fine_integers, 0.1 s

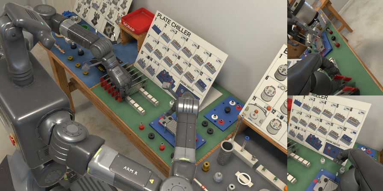R 483 -191 139, -12 46 -88, 98 22 -2, 76, tips 15 1 124, 23 92 125, 7 92 125, -10 40 66, -22 39 60. L 395 57 66, 14 1 -99, -5 100 0, 0, tips 15 -40 124, 24 -54 126, 7 -55 125, -9 -40 61, -21 -40 55. Base. Camera -105 -747 1103, 41 53 -75, 79 -61 0
48291,-19107,13923,-17023,-21113,-4051,7590,1482,135,12439,2343,9222,12523,665,9227,12514,-963,4006,6595,-2171,3871,5983,39543,5675,6610,-759,30028,60,0,1465,-4008,12407,2356,-5431,12551,656,-5468,12538,-937,-4012,6126,-2068,-3985,5524,0,0,0

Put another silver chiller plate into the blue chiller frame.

48382,-18198,15066,-15774,-20347,-4994,7633,1485,105,12436,2341,9240,12521,663,9244,12515,-968,4009,6595,-2113,3915,5970,40429,5671,10161,-766,30271,30,0,1600,-5233,11961,2218,-4791,12305,590,-4813,12226,-991,-4010,5957,-2070,-3946,5395,-4,-6,-2
